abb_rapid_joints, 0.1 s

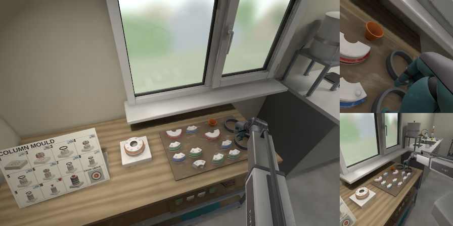R joints -4 81 177 13 -47 -28, 797 88 98, 2 -6 -100, 91 41 -1, 23, tips 15 18 122, 15 77 123, 6 36 86, -8 31 78, -18 32 70. Torso joints 717. Base. Camera 30 205 883, 68 30 -68, 40 -92 0
MoveAbsJ [-3.6,81.5,177.1,13.1,-46.5,-28.2], vmax, fine, tool0;
g_MoveTo 23.4;
Set_thumb [15.4,17.9,121.6];
Set_index [14.8,76.5,122.7];
Set_middle [6.4,36.1,86.5];
Set_ring [-8.3,31.0,78.0];
Set_little [-18.2,32.0,70.3];
Set_torso [716.9];
Set_base [0.0,0.0,0.0];

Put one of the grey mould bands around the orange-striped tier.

MoveAbsJ [-2.5,81.2,191.4,6.2,-45.5,-17.6], vmax, fine, tool0;
g_MoveTo 23.3;
Set_thumb [15.5,17.8,121.6];
Set_index [14.6,76.3,122.7];
Set_middle [6.2,36.2,86.5];
Set_ring [-8.3,30.9,77.4];
Set_little [-17.6,32.0,70.5];
Set_base [0.0,0.1,0.0];
